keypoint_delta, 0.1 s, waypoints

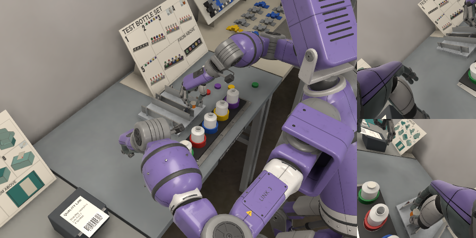R 45 791 893, -1 100 1, -100 -1 2, 10, tips 15 34 124, 24 57 125, 7 60 125, -10 42 56. L -119 770 635, 0 100 0, 63 0 -78, 80, tips 15 1 124, 24 -94 126, 6 -94 125, -10 -40 66. Base. Camera 922, -1 70 72, 100 1 0

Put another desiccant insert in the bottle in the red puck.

R511497456491500498510501498t501509498i499496499m500495498r500500500 L501500499495501505502499499t500500500i500501500m500500500r500500500 B500500500
